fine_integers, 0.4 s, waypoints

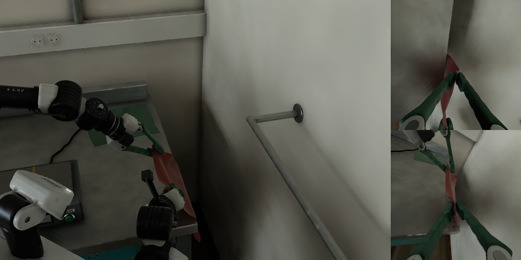R 623 19 1006, 82 35 -46, 57 -63 52, 2. L 745 143 1011, 52 -51 -68, 48 -48 73, 2. Camera -129 -471 1878, 70 39 -59, 49 -87 2
62303,1857,100551,22450,12887,15684,174,74532,14337,101097,21714,9074,3957,176

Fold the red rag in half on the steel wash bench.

57618,7058,97003,25936,12775,14821,0,69901,19441,97364,23831,9879,3015,102
